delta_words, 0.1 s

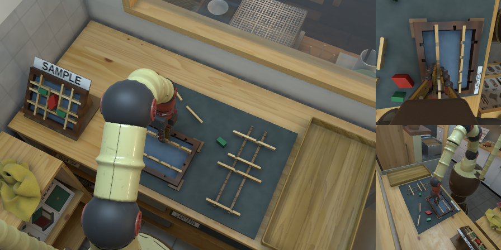R -112 1289 603, -7 99 -10, -45 -12 -89, 7. Camera 1352, -1 89 45, 100 2 0

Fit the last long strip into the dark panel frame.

R down 3 ccw 1 close 7
